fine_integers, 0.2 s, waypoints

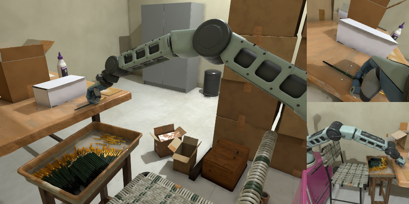R 1181 -65 717, 0 34 -94, 100 2 0, 1, tips 15 27 89, 16 44 91, 5 37 63, -8 34 56, -18 33 50. Camera 465 446 1069, 54 -75 -38, -81 -59 0
118144,-6460,71667,-20178,-20519,-3526,86,1494,2676,8936,1593,4383,9100,543,3660,6258,-827,3388,5559,-1801,3294,5032

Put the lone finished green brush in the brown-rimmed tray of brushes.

118019,-6417,71358,-20155,-20507,-3487,0,1495,3437,8736,1691,4003,8796,542,3661,5959,-827,3388,5359,-1801,3294,4883
